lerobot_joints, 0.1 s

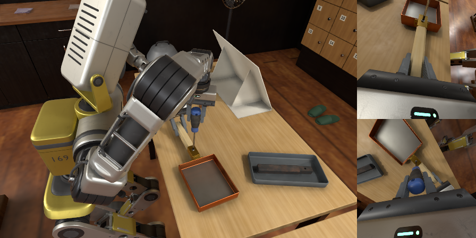R joints 148 5 -123 100 -31 69 173, 343 11 216, -1 0 -100, -94 33 1, 33. L joints 71 80 -97 132 -65 28 -56, 320 131 34, 16 -81 -57, -98 -19 0, 29. Torso joints 273. Base. Camera 177 -550 732, 14 73 -67, 98 -18 1
{"right_j1.pos": 148.0, "right_j2.pos": 4.9, "right_j3.pos": -123.0, "right_j4.pos": 99.5, "right_j5.pos": -30.9, "right_j6.pos": 69.0, "right_j7.pos": 173.4, "right_grip.pos": 30, "left_j1.pos": 70.7, "left_j2.pos": 80.2, "left_j3.pos": -96.7, "left_j4.pos": 132.1, "left_j5.pos": -65.5, "left_j6.pos": 28.1, "left_j7.pos": -55.5, "left_grip.pos": 27, "t1.pos": 273.0, "forward.pos": 0.0, "left.pos": 0.0, "turn_left.pos": 0.0}

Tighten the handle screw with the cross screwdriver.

{"right_j1.pos": 148.7, "right_j2.pos": 4.9, "right_j3.pos": -123.2, "right_j4.pos": 99.9, "right_j5.pos": -30.3, "right_j6.pos": 68.8, "right_j7.pos": 172.7, "right_grip.pos": 21, "left_j1.pos": 70.7, "left_j2.pos": 80.3, "left_j3.pos": -96.6, "left_j4.pos": 132.2, "left_j5.pos": -65.3, "left_j6.pos": 28.2, "left_j7.pos": -55.7, "left_grip.pos": 0, "t1.pos": 272.7, "forward.pos": -0.1, "left.pos": 0.0, "turn_left.pos": 0.0}
